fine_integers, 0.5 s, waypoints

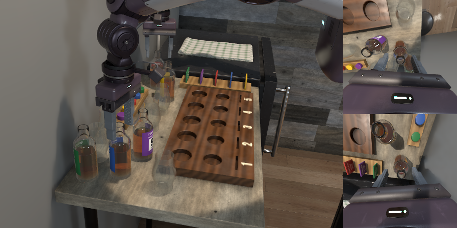R 610 -268 990, 0 0 -100, 97 24 0, 66. L 581 241 993, 0 0 -100, 23 97 0, 64. Base. Camera 351 894 1414, 15 -86 -49, -98 -19 4
60971,-26843,99043,-19380,-24706,7,6644,58123,24074,99277,3604,31170,71,6383,0,0,0

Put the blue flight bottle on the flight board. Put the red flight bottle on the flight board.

61599,-26902,93812,-19379,-24705,7,6644,58237,24264,93971,3580,31173,77,6383,-4,3,0
